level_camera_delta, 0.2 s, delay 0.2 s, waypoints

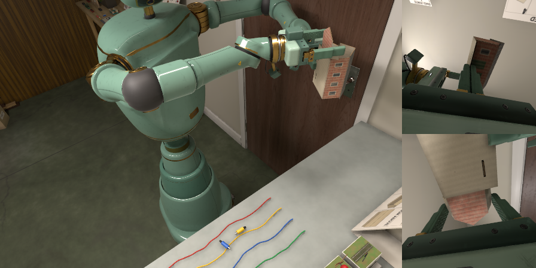R 282 346 658, 100 0 2, -2 0 100, 89. L 273 439 714, 0 0 -100, 100 0 0, 1. Base. Camera 1737, -9 68 73, 99 13 0

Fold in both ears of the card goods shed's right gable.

R503492500499500500480 L500500500500500501499 B500500500
